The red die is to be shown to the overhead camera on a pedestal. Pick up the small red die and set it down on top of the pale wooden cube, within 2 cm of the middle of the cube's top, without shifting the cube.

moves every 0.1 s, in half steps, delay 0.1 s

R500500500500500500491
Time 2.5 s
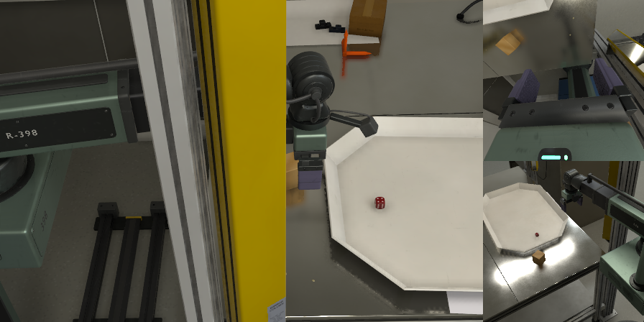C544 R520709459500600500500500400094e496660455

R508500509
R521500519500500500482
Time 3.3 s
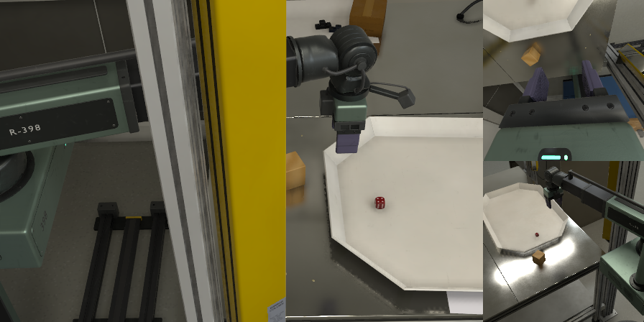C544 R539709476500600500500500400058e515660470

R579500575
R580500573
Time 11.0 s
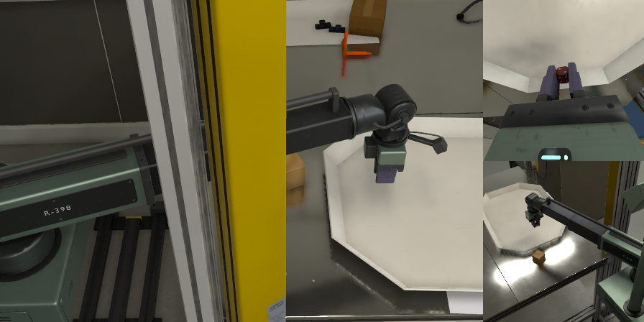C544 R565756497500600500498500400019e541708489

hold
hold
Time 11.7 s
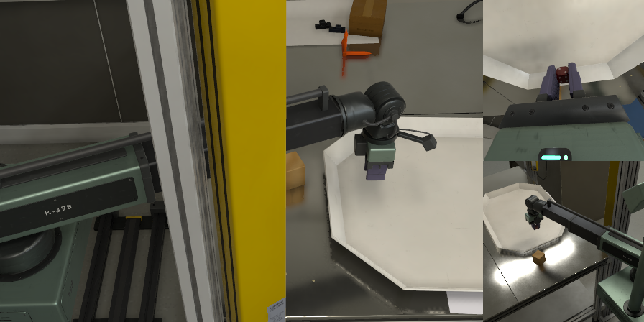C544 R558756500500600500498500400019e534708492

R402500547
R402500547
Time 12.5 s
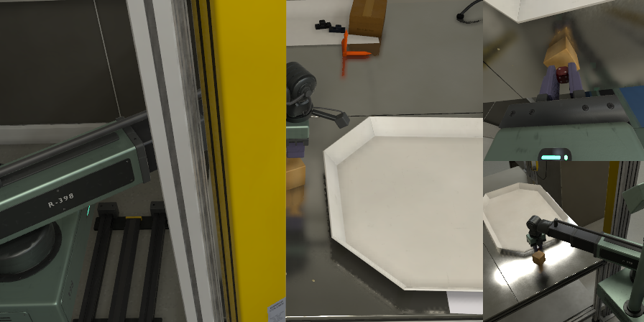C544 R517757519500600500498500400019e496708506

hold
hold
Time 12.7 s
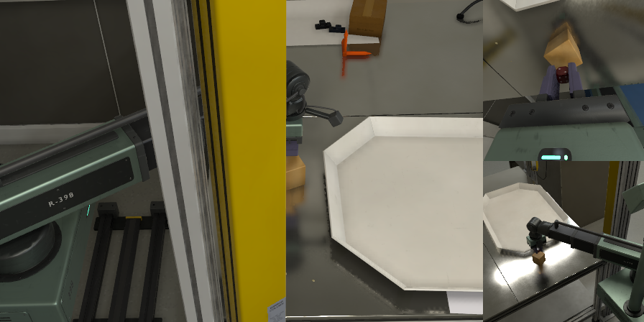C544 R516757520500600500498500400019e494708507

hold
R500510500e499510502
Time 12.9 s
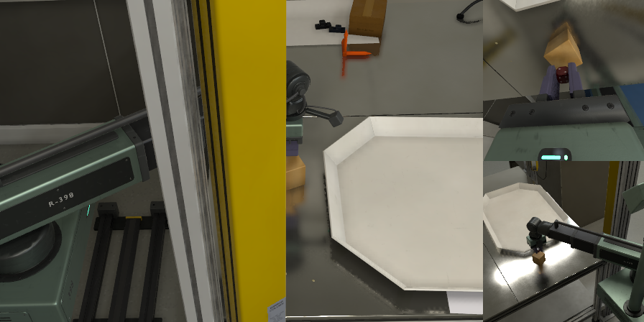C544 R516757520500600500498500400019e494708507

R500526500e499526502
R500536500e499536502
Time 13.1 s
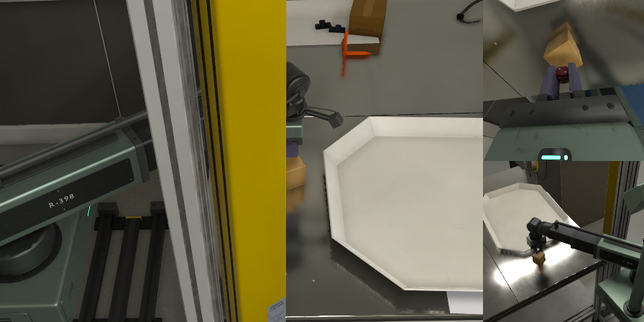C544 R516758520500600500498500400019e494709507

R500534500e500532500
R500520500e500520500
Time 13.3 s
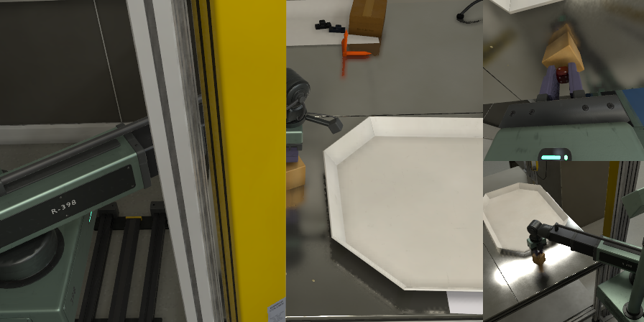C544 R516762520500600500498500400019e494713507

hold
hold
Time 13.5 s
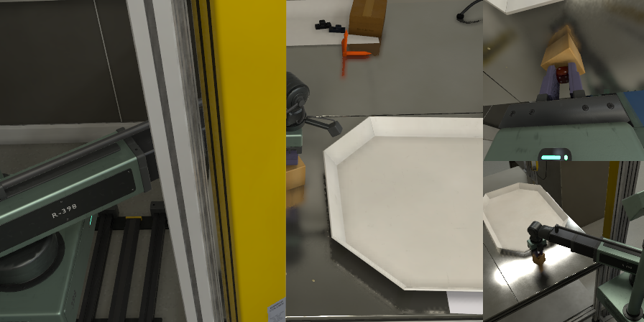C544 R516764520500600500498500400019e495715507

hold
R500502500500500500531
hold
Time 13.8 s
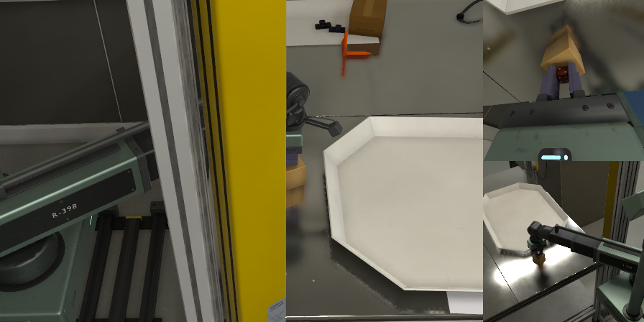C544 R516764520500600500498500400019e495715507

hold
hold
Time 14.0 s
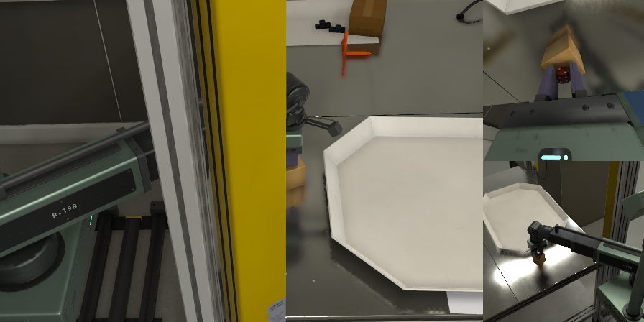C544 R516764520500600500498500400030e494715507

R500498500
hold
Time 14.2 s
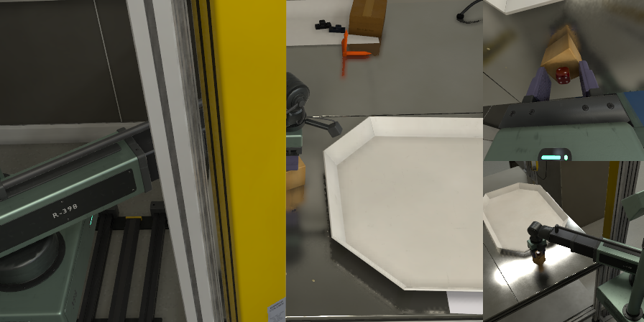C544 R516764520500600500498500400050e494715507

hold
hold
R500498500
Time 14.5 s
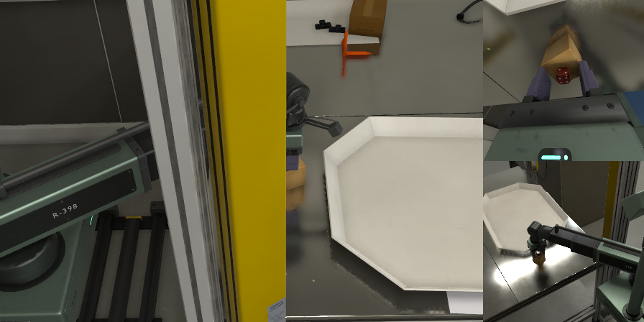C544 R516764520500600500498500400050e494715507

R500488500e500488500
R500472500e500472500
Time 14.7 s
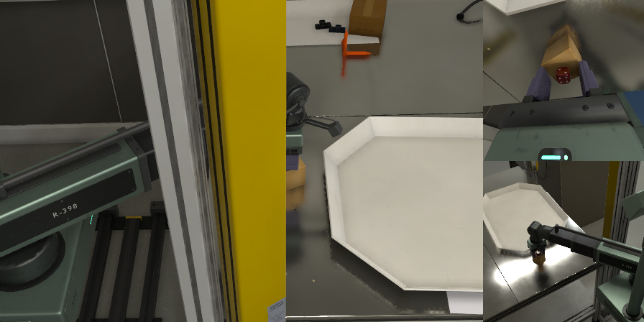C544 R516764520500600500498500400050e494715507

R500458500e500462500
R500450500e500456500
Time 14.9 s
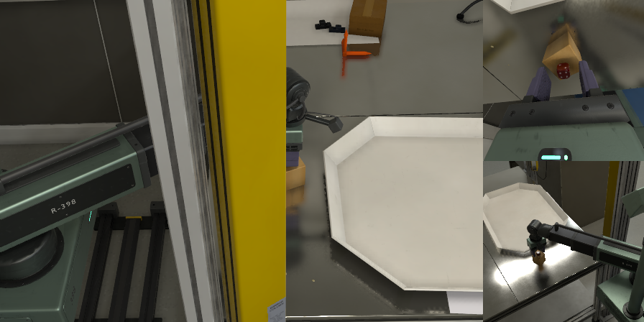C544 R516760520500600500498500400050e494712507

R500450500e500456500
R500458500e500458500
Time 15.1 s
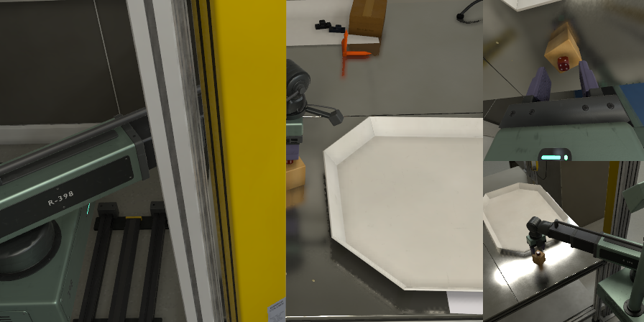C544 R516756520500600500498500400050e494707507

R500472500e500472500
hold
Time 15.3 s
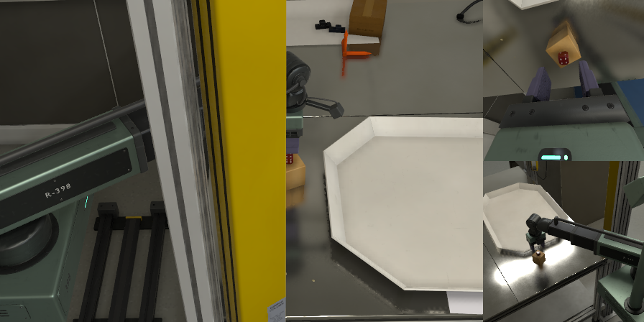C544 R516750520500600500498500400050e494702507

hold
hold
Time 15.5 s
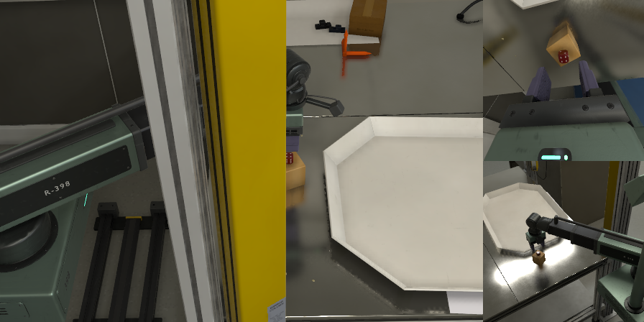C544 R516750520500600500498500400050e494701507

hold
R470500482500500500540
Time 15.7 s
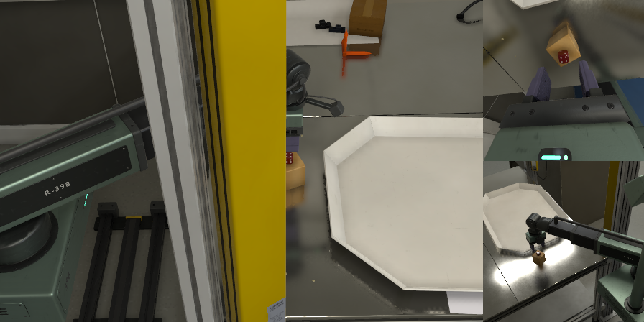C544 R516750520500600500498500400050e494701507

R438500462500500500540
R426498456500500500540
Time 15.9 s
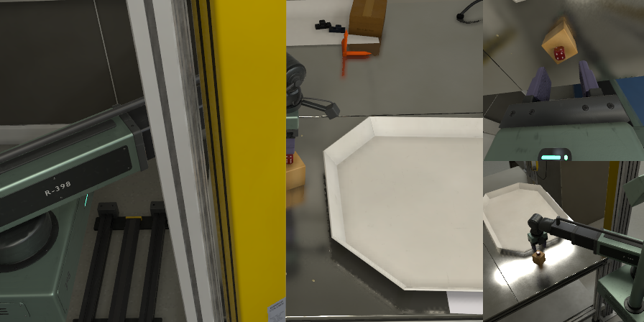C544 R511750517500600500498500400050e492701505

R430500457500500500537
R431500458
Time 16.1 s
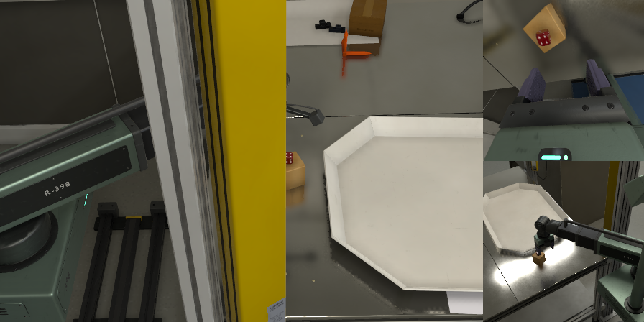C544 R503750512500600500498500400078e484701500

R435500459
R462500476
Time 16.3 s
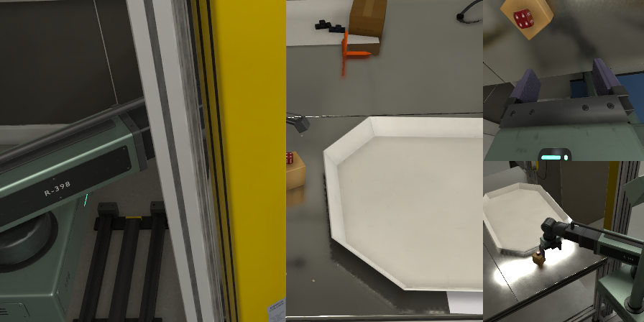C544 R495750507501600501498501400090e476701495

hold
hold
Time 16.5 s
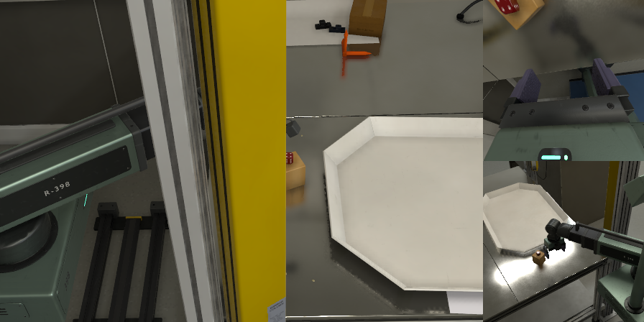C544 R492750505501600501498501400090e471701492

R500500500
hold
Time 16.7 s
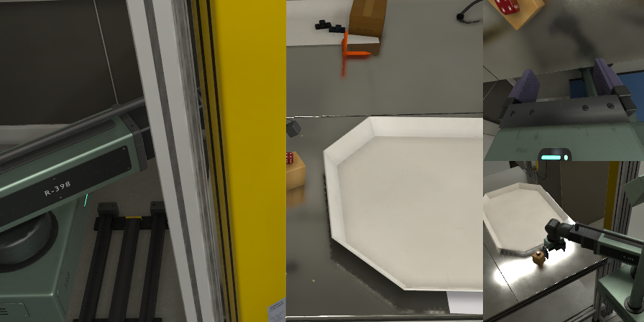C544 R492750505500600500498500400094e471701492

hold
hold
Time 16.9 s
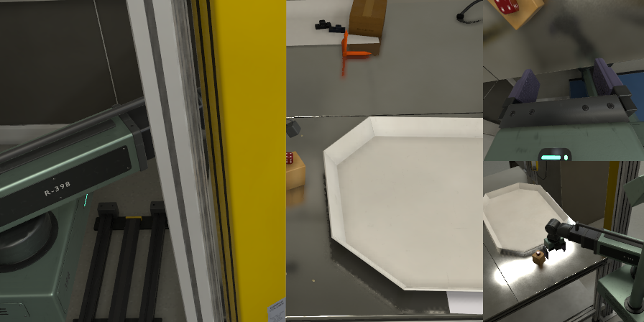C544 R492750505500600500498500400094e471701492

hold
hold
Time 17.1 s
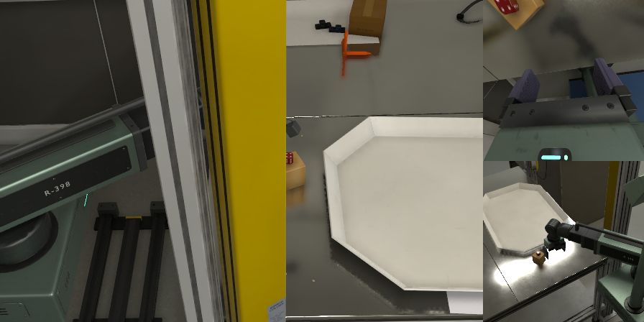C544 R492750505500600500498500400094e471701492

hold
hold
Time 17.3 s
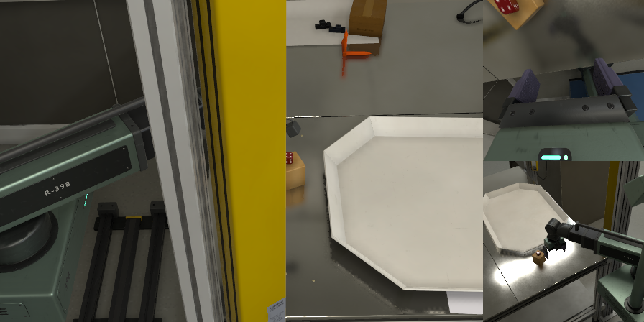C544 R492750505500600500498500400094e471701492

done
